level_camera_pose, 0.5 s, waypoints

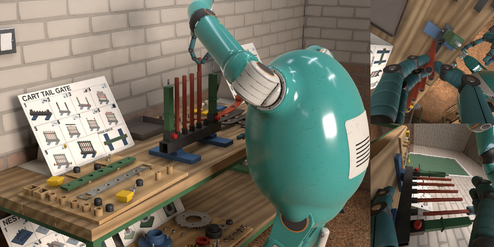R 232 561 1999, -75 -21 -62, 28 -96 -2, 126, tips 0 -75 146, 12 74 147, -12 74 147. L 58 339 2062, -6 100 0, 99 6 -10, 1, tips 0 9 144, 12 -12 146, -12 -7 145. Base. Camera 1523, 0 28 96, 100 1 0
R558640750425479438528404498126t500500500i500500500m500500500 L514585766494600500599506490001t500500500i500500500m500500500 B500500500

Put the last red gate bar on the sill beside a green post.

L521585763494600500599506490000t500483490i500518491m500509496
